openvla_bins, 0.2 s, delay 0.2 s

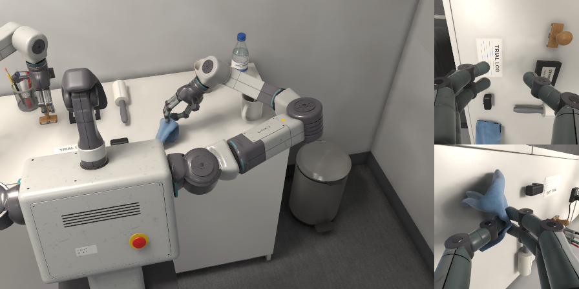R -162 -93 1772, -66 63 40, -71 -35 -62, 0, tips 0 -9 145, 12 5 147, -12 5 147. L -545 -134 1678, -1 70 71, -23 -70 68, 42, tips 0 30 145, 12 -29 146, -12 -29 146. Camera 2104, 1 -70 -71

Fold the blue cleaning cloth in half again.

148 134 141 131 140 116 0 128 128 128 128 128 128 128 128 128 128 128 128 128 128 128 85 128 128 128 128 128 128 128 128 128
